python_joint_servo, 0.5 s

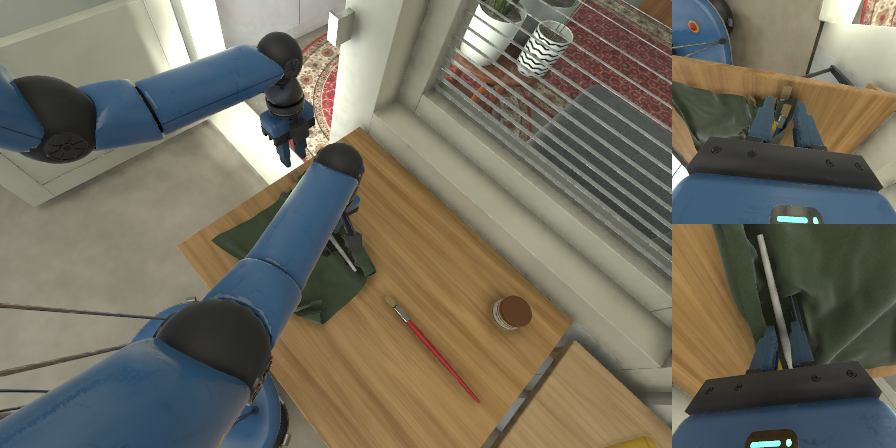R joints -26 26 52 0 -78 -57, 522 1 30, 0 0 -100, -99 12 0, 21. L joints -2 21 67 8 -88 -88, 560 169 75, -1 -14 -99, 100 0 -1, 30. Torso joints 785. Base. Camera 293 -200 679, 35 27 -90, 76 -65 9
right.servo_j([-0.454, 0.447, 0.908, 0.004, -1.356, -1.001])
right.gripper.move(0.021)
left.servo_j([-0.035, 0.368, 1.168, 0.136, -1.538, -1.540])
left.gripper.move(0.030)
torso.move(0.785)
base.move(0.000, 0.000, 0.000)

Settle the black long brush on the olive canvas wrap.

right.servo_j([-0.454, 0.451, 0.890, 0.004, -1.340, -1.009])
